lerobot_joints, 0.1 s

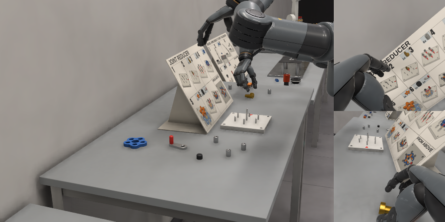R joints 18 55 -3 91 100 -101 -39, 477 -344 869, -41 15 -90, 41 91 -3, 30, tips 17 14 123, 26 78 125, 6 44 75, -13 41 66. L joints 87 62 -55 129 73 -96 83, 503 51 1134, 0 0 -100, -100 0 0, 96, tips 17 13 122, 29 -106 123, 6 -107 125, -18 -107 121. Torso joints 607. Camera 48 1517 1373, 39 -87 -31, -91 -40 -3
{"right_j1.pos": 18.5, "right_j2.pos": 55.5, "right_j3.pos": -3.1, "right_j4.pos": 90.6, "right_j5.pos": 100.4, "right_j6.pos": -100.5, "right_j7.pos": -38.6, "right_grip.pos": 31, "right_thumb_x.pos": 17.1, "right_thumb_y.pos": 14.3, "right_thumb_z.pos": 123.3, "right_index_x.pos": 26.4, "right_index_y.pos": 78.0, "right_index_z.pos": 125.1, "right_middle_x.pos": 5.6, "right_middle_y.pos": 43.7, "right_middle_z.pos": 74.8, "right_ring_x.pos": -13.2, "right_ring_y.pos": 40.7, "right_ring_z.pos": 66.1, "left_j1.pos": 86.6, "left_j2.pos": 62.2, "left_j3.pos": -55.2, "left_j4.pos": 129.4, "left_j5.pos": 73.3, "left_j6.pos": -96.3, "left_j7.pos": 83.4, "left_grip.pos": 100, "left_thumb_x.pos": 16.9, "left_thumb_y.pos": 12.7, "left_thumb_z.pos": 122.0, "left_index_x.pos": 29.1, "left_index_y.pos": -106.0, "left_index_z.pos": 123.5, "left_middle_x.pos": 5.6, "left_middle_y.pos": -106.9, "left_middle_z.pos": 124.6, "left_ring_x.pos": -18.0, "left_ring_y.pos": -107.0, "left_ring_z.pos": 121.0, "t1.pos": 607.3}

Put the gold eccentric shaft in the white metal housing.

{"right_j1.pos": 23.1, "right_j2.pos": 55.9, "right_j3.pos": -8.0, "right_j4.pos": 86.0, "right_j5.pos": 101.9, "right_j6.pos": -103.6, "right_j7.pos": -36.0, "right_grip.pos": 32, "right_thumb_x.pos": 17.2, "right_thumb_y.pos": 14.4, "right_thumb_z.pos": 123.3, "right_index_x.pos": 26.4, "right_index_y.pos": 77.5, "right_index_z.pos": 125.0, "right_middle_x.pos": 5.6, "right_middle_y.pos": 43.7, "right_middle_z.pos": 74.9, "right_ring_x.pos": -13.2, "right_ring_y.pos": 40.7, "right_ring_z.pos": 65.6, "left_j1.pos": 86.5, "left_j2.pos": 62.3, "left_j3.pos": -55.2, "left_j4.pos": 129.5, "left_j5.pos": 73.3, "left_j6.pos": -96.2, "left_j7.pos": 83.4, "left_grip.pos": 100, "left_thumb_x.pos": 16.9, "left_thumb_y.pos": 12.7, "left_thumb_z.pos": 122.0, "left_index_x.pos": 29.1, "left_index_y.pos": -106.0, "left_index_z.pos": 123.5, "left_middle_x.pos": 5.6, "left_middle_y.pos": -106.9, "left_middle_z.pos": 124.6, "left_ring_x.pos": -18.0, "left_ring_y.pos": -107.0, "left_ring_z.pos": 121.0, "t1.pos": 608.1}
